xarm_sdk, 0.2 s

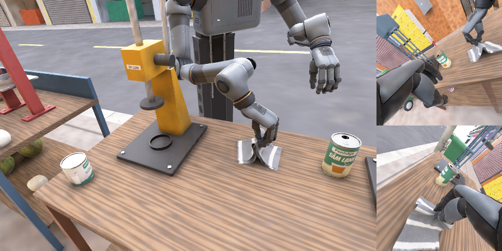R 594 -141 69, 0 0 -100, 75 66 0, 0, tips 16 38 125, 24 51 125, 6 51 126, -13 48 121. L 509 129 154, 12 -5 -99, -93 33 -13, 40, tips 17 -18 124, 26 -75 125, 6 -75 125, -15 -75 121. Camera 1048 -492 502, -81 20 -55, 30 95 -10
right.set_servo_cartesian([593.9, -141.4, 69.0, -180.0, 0.2, 131.5])
right.set_gripper_position(0)
right.move_thumb(16.0, 38.1, 124.7)
right.move_index(23.8, 51.2, 125.2)
right.move_middle(5.6, 50.7, 125.8)
right.move_ring(-12.6, 47.6, 120.6)
left.set_servo_cartesian([508.5, 129.1, 154.5, -172.4, -0.6, -109.5])
left.set_gripper_position(358)
left.move_thumb(16.7, -18.0, 124.0)
left.move_index(26.1, -74.8, 124.5)
left.move_middle(5.6, -74.9, 124.7)
left.move_ring(-15.1, -75.0, 121.2)

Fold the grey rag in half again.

right.set_servo_cartesian([603.0, -144.3, 99.6, -179.9, 0.2, 123.3])
right.move_thumb(22.2, 78.3, 103.9)
right.move_index(21.8, 28.1, 114.1)
right.move_middle(5.6, 37.5, 118.6)
right.move_ring(-13.0, 47.4, 120.5)
left.set_servo_cartesian([508.7, 129.3, 154.0, -172.4, -0.6, -109.5])
left.set_gripper_position(355)
left.move_thumb(16.7, -17.8, 124.0)
left.move_index(26.2, -75.3, 124.8)
left.move_middle(5.6, -75.6, 124.6)
left.move_ring(-15.6, -75.7, 120.9)
